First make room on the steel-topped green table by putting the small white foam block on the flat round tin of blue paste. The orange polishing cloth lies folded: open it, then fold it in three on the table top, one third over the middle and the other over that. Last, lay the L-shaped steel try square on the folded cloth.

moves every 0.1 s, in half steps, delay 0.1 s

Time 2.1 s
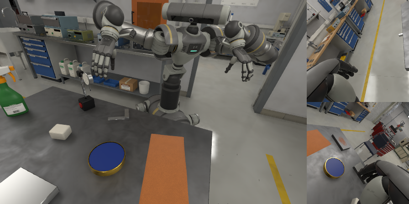C532 R465547380491600498487497401078t513494604i518585605m503584605r489585602l476585588e437513477 L601553408500600500460500591081t513510603i518411604m503410605r489410602l476412586e662539453

R480518443499534507500e503518429
R478518449499534507500
R475520455499534507500
R472522462501534508500
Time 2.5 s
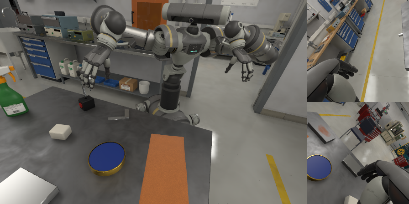C532 R460551368486599501462496408078t513494604i518585605m503584605r489585602l476585588e438516461 L601553408500600500460500591081t513510603i518411604m503410605r489410602l476412586e662539452

R469522465501534508500
R469522468502534507500
R467524474503534508500
R466526478503534508500
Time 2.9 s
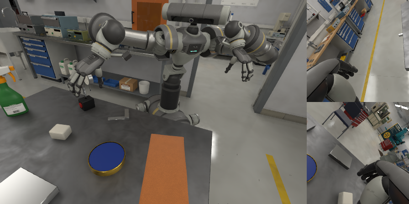C532 R453556361482598507439494421078t513494604i518585605m503584605r489585602l476585588e440522449 L601553408500600500460500591081t513510603i518411604m503410605r489410602l476412586e662539452

R465526483505534507500
R462526486505534507500
R461528490505534507500
R460530494505534507500
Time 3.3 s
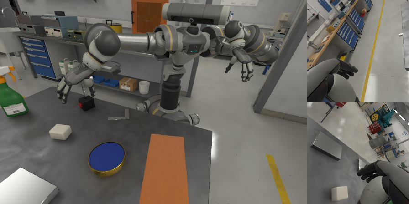C532 R445562357480597516421493439078t513494604i518585605m503584605r489585602l476585588e443531439 L601553408500600500460500591081t513510603i518411604m503410605r489410602l476412586e662539452

R459528496505534507500
R459528496506534505500
R459530496509534505500
R457530497509534505500
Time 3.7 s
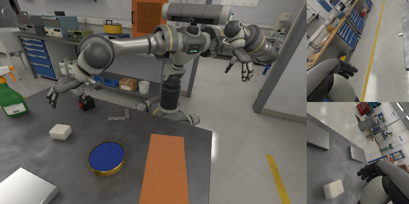C532 R435568357481595526408492462078t513494604i518585605m503584605r489585602l476585588e446538432 L601553408500600500460500591081t513510603i518411604m503410605r489410602l476412586e662539452

R457528497506534505500
R456528499507534504500
R456530499507534504500
R457530497507532504500
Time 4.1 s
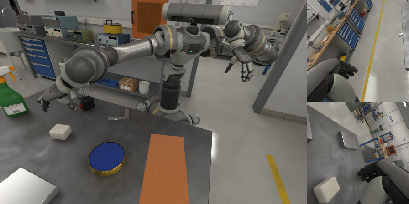C532 R426575357487593536401491487078t513494604i518585605m503584605r489585602l476585588e453546424 L601553408500600500460500591081t513510603i518411604m503410605r489410602l476412586e662539452

R459528496507530504500
R466522497506526502500
R477516499504518501500
R489508501
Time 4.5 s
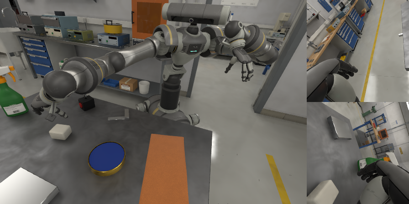C532 R418580356495590542401490509078t513494604i518585605m503584605r489585602l476585588e463548414 L601553408500600500460500591081t513510603i518411604m503410605r489410602l476412586e662539452

R497502500502502501500
hold
hold
hold
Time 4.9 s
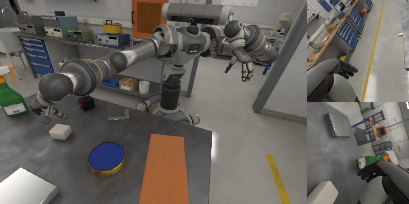C532 R417581356495590543401489511078t513494604i518585605m503584605r489585602l476585588e466548411 L601553408500600500460500591081t513510603i518411604m503410605r489410602l476412586e662539452

Re493490505
hold
Re493484505
hold
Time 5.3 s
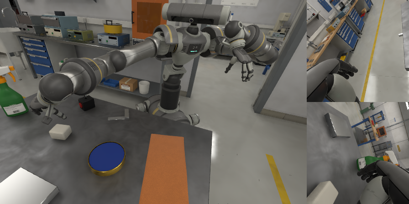C532 R417581356495590543401489511078t513494604i518585605m503584605r489585602l476585588e465546412 L601553408500600500460500591081t513510603i518411604m503410605r489410602l476412586e662539452

Re496482505
hold
Re497482503
hold
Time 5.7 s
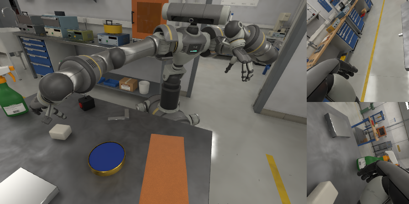C532 R417581356495590543401489511078t513494604i518585605m503584605r489585602l476585588e464543412 L601553408500600500460500591081t513510603i518411604m503410605r489410602l476412586e662539452

Re499484502
hold
Re499482502
hold
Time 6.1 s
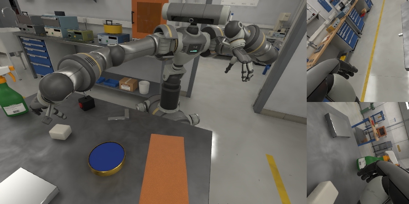C532 R417581356495590544401489510078t513494604i518585605m503584605r489585602l476585588e464540412 L601553408500600500460500591081t513510603i518411604m503410605r489410602l476412586e662539452

Re502484501
hold
Re504482498
hold
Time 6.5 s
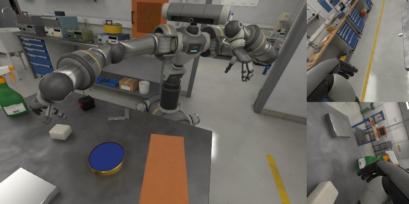C532 R417581356495590543401489511078t513494604i518585605m503584605r489585602l476585588e464537412 L601553408500600500460500591081t513510603i518411604m503410605r489410602l476412586e662539452

Re504482498
hold
Re506482500
hold
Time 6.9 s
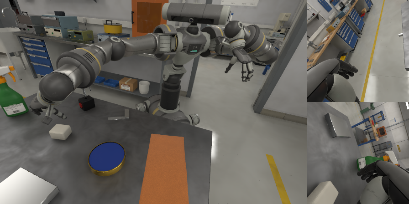C532 R417581356495590543401489511078t513494604i518585605m503584605r489585602l476585588e465533411 L601553408500600500460500591081t513510603i518411604m503410605r489410602l476412586e662539452

Re506486500
hold
hold
hold
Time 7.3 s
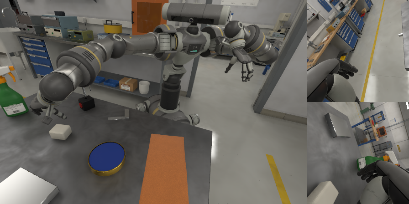C532 R417581356495590543401489511078t513494604i518585605m503584605r489585602l476585588e466530411 L601553408500600500460500591081t513510603i518411604m503410605r489410602l476412586e662539452

R499504502i500499500r500499500
R500522503503502500500t500498500i500502500m500502500r500502500l500501499
R499544504504502498500
R499560504506502500500m500502500
R499566504506502500500
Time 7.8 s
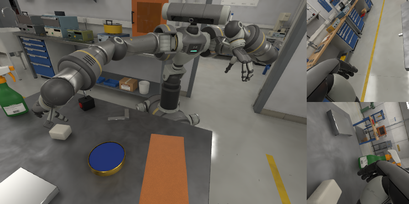C532 R417586357496589545401490511081t513492604i518587605m503586605r489587602l477584588e467534409 L601553408500600500460500591081t513510603i518411604m503410605r489410602l476412586e662539452

R500560503
R500550503503502500500
R499540502
R501534498
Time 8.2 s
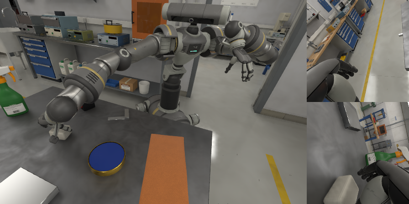C532 R417599358497588548401489513081t513492604i518587605m503586605r489587602l477583588e473544406 L601553408500600500460500591081t513510603i518411604m503410605r489410602l476412586e662539452

R501520498
hold
R500500500
R500500500500500500500
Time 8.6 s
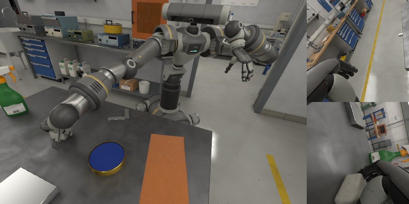C532 R417603358497588548401489512081t513492604i518587605m503586605r489587602l477583588e478551404 L601553408500600500460500591081t513510603i518411604m503410605r489410602l476412586e662539452

hold
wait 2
Rt500505500i500497500m500497500r500497500l500496502
Rt500508500i500494500m500493500r500493500l500493503
Rt500511500i500491500m500490500r500490500l500491503
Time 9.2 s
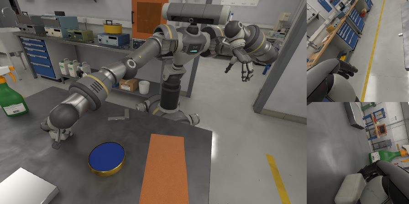C532 R417603358497588548401489512077t513495604i518584605m503585605r489585602l477581589e479551404 L601553408500600500460500591081t513510603i518411604m503410605r489410602l476412586e662539452

Rt500511500i500491500m500489500r500489500l500491502
Rt500507500i500490500m500489500r500489500l500497501
Rt500506500i500495500m500495500r500495500l500497500
Rt500506500i500495500m500495500r500495500
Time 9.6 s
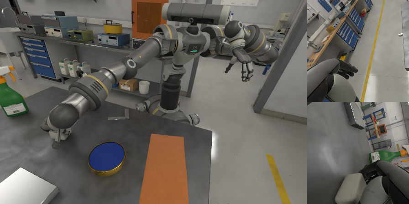C532 R417603358497588548401489512055t513505604i518573605m503573605r489572602l477573592e479551404 L601553408500600500460500591081t513510603i518411604m503410605r489410602l476412586e662539452

Rt500508500m500498500r500495500l500497500
Rt501524497i500488499m500493499l500498500
Rt503539490i500479497m500489498r500496500l500497500
Rt503540487i499478496m500487497r500495500l500496500
Rt502527491m500488498r500492500l500493500
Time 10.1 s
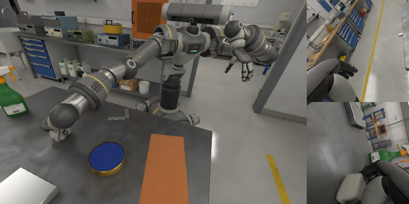C532 R417603358497588548401489512035t514519604i518565605m503568605r489568602l477568592e479551404 L601553408500600500460500591081t513510603i518411604m503410605r489410602l476412586e662539452

Rt500512496i500488498m500490499r500489500l500491500
Rt499503500i501492499m500493500r500490500l500491500
Rt499501500i501494499r500492499
Rt499503500r500494499l500496500
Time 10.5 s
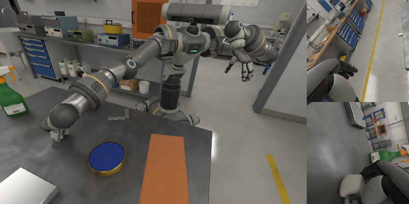C532 R417603358497588548401489512021t515527603i517560605m503560605r489560603l477559592e479551404 L601553408500600500460500591081t513510603i518411604m503410605r489410602l476412586e662539452

R503488497t499504500i500495500e482478506
R508464494t499504499i500496500m500497500e465450512
R519446487t499504499i500497500m500498500
R533440483500498500500r501496500l500499500
